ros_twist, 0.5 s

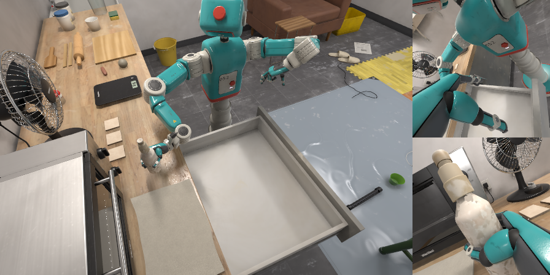R 420 -443 994, 84 -53 -11, -53 -85 8, 22, tips 11 11 80, 14 45 81, 1 41 82, -8 44 80, -18 57 73. L 301 84 1064, 0 0 -100, 63 78 0, 63, tips 10 8 81, 16 -68 83, 4 -70 83, -7 -27 44, -14 -26 40. Camera 857 -378 1588, -61 19 -77, 37 93 -6

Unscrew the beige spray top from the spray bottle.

right_twist: {linear: {x: 0.059, y: 0.145, z: 0.009}, angular: {x: -0.01, y: 0.00, z: 0.68}}
right_gripper: {position: 0.007}
right_thumb: {thumb_x: 0.000, thumb_y: 0.000, thumb_z: 0.000}
right_index: {index_x: 0.000, index_y: 0.000, index_z: 0.000}
right_middle: {middle_x: 0.000, middle_y: 0.000, middle_z: 0.000}
right_ring: {ring_x: 0.000, ring_y: 0.000, ring_z: 0.000}
right_little: {little_x: 0.000, little_y: 0.000, little_z: 0.000}
left_twist: {linear: {x: -0.001, y: -0.001, z: 0.000}, angular: {x: 0.00, y: 0.00, z: 0.00}}
left_gripper: {position: 0.063}
left_thumb: {thumb_x: 0.000, thumb_y: 0.000, thumb_z: 0.000}
left_index: {index_x: 0.000, index_y: 0.000, index_z: 0.000}
left_middle: {middle_x: 0.000, middle_y: 0.000, middle_z: 0.000}
left_ring: {ring_x: 0.000, ring_y: 0.000, ring_z: 0.000}
left_little: {little_x: 0.000, little_y: 0.000, little_z: 0.000}
